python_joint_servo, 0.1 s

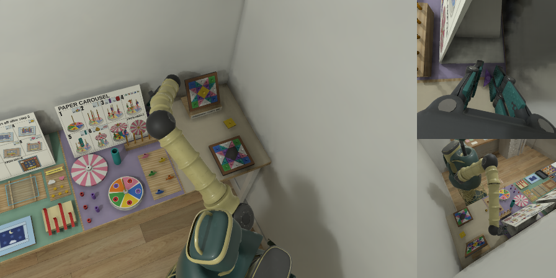R joints 128 4 -51 91 -105 68 62, 768 -593 885, 40 30 -87, 59 -81 -1, 24. Torso joints 480. Base. Camera 63 311 2452, 18 -49 -85, -87 -49 10
arm.servo_j([2.234, 0.072, -0.888, 1.596, -1.826, 1.185, 1.084])
arm.gripper.move(0.024)
torso.move(0.480)
base.move(0.000, 0.000, 0.000)

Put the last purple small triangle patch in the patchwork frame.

arm.servo_j([2.200, 0.088, -0.868, 1.563, -1.804, 1.170, 1.075])
